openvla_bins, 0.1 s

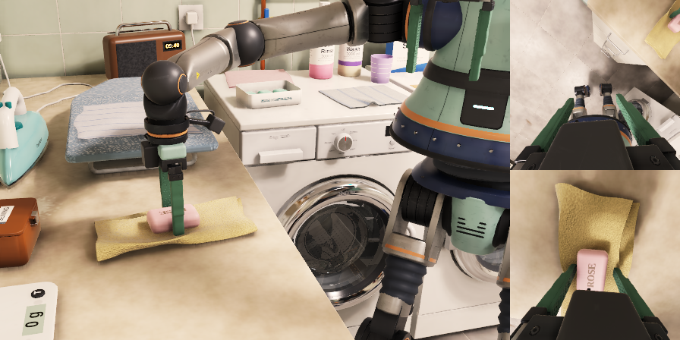R -137 78 960, 0 92 38, -35 -36 87, 70. L 275 -150 844, -1 92 39, -86 -20 46, 80. Camera 472, 1 -92 -39

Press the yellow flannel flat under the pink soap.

128 122 126 128 128 128 225 128 128 128 128 128 128 255
